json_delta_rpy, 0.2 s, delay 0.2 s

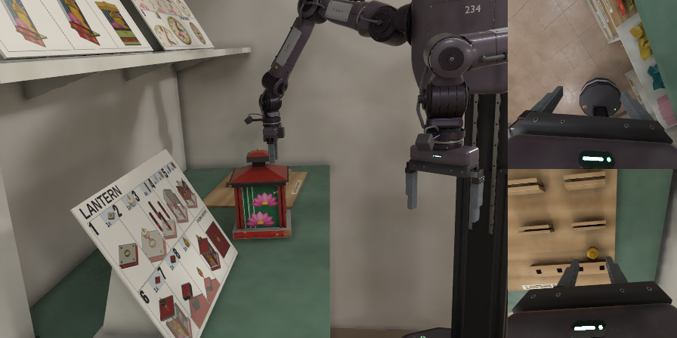R 118 -688 76, 0 0 -100, -82 -57 0, 50. L 503 143 160, 0 0 -100, 0 -100 0, 110. Base. Camera 1336 541 479, -65 -72 -25, -73 68 -7

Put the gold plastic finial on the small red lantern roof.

{"right": {"position": {"x": 0.0, "y": -0.1, "z": -1.8}}, "left": {"position": {"x": 0.3, "y": 0.2, "z": -0.2}}}
